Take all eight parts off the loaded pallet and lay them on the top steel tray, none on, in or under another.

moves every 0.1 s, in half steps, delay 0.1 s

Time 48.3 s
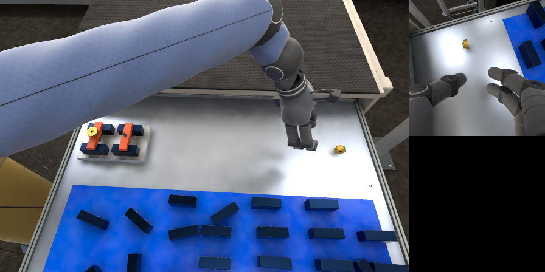C559 R572635330549587492466510406036t500470676i515528678m485528678e439540277

R573546499485458479500e519580477
R556536497485458479500e514558464
R536522498489466481500e511538463
hold
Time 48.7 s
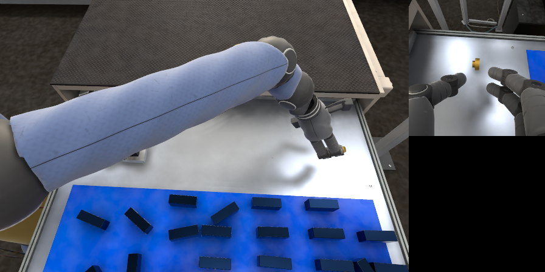C559 R587644331560580499494503400036t500470676i515529678m485528678e443555274

R500498500
hold
hold
hold
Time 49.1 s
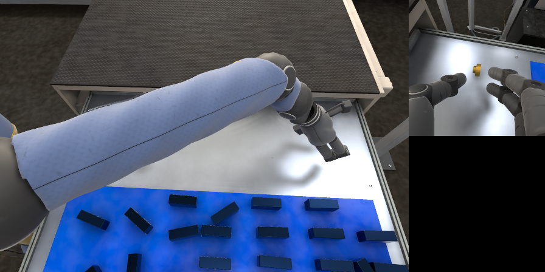C559 R591646330565576503506500400036t500470676i515529678m485528678e443556270

hold
R498498497
hold
hold
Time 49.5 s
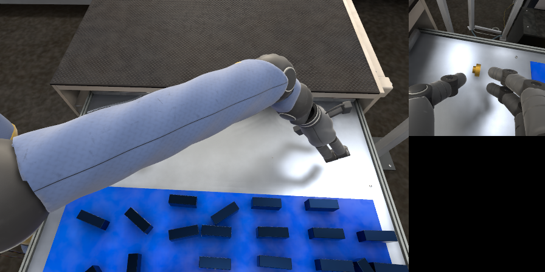C559 R591647330565576503506500400036t500470676i515529678m485528678e444556270

hold
R510514506500506500500t500502500i500498500m500498500
R524530509500512500500t500505499i500495499m500496499e505576569
R530542512500512500500t500502500i500498500m500498500e503596584
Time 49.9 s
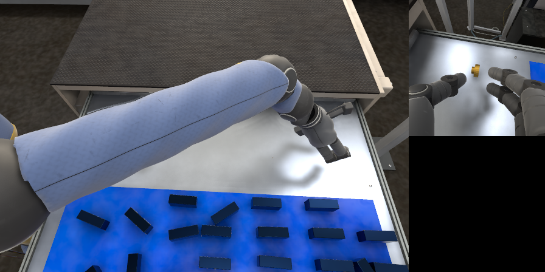C559 R592648330565576503504500400035t500471676i515528678m485528678e444558272

R529540506499510498500t500499500m500500501e497592590
R521530504499506498500i500502500m500501500e493580578
R513516502i500501500
R503506498
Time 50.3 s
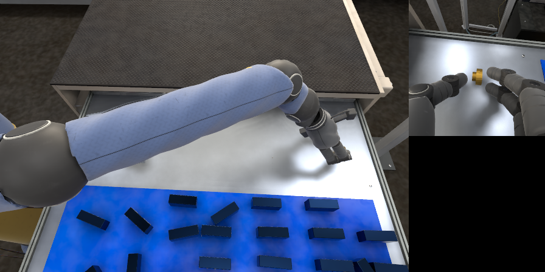C559 R599657331565576498497500400032t500472676i515526678m485527678e444574287

hold
hold
Rt500503500i500496500m500497500
Rt500511500i500488500m500489500
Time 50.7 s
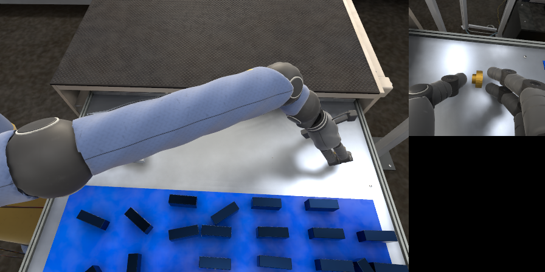C559 R600658331565576498497500400033t500471676i515527678m485527678e443577290

Rt500511500m500489500
Rt500502500i500498500m500499500
Rt500507497i500494498m500495498
Rt500514494i500489496m500489496
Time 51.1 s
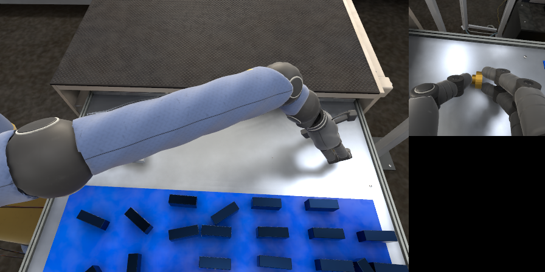C559 R600658331565576498497500400015t500480677i515518678m485518678e443577290

Rt500519492i500485494m500485494
Rt500516493m500486495
hold
hold
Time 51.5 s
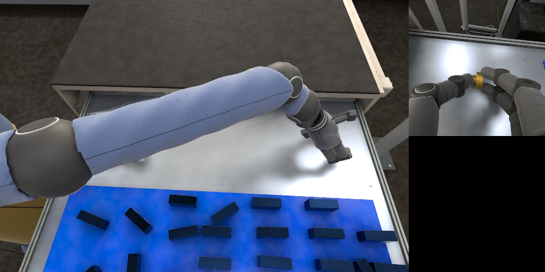C559 R600658331565576498497500400011t500483675i515516677m485517677e443577290

R495498499
R495494499
R490480499
R481462499503502501500
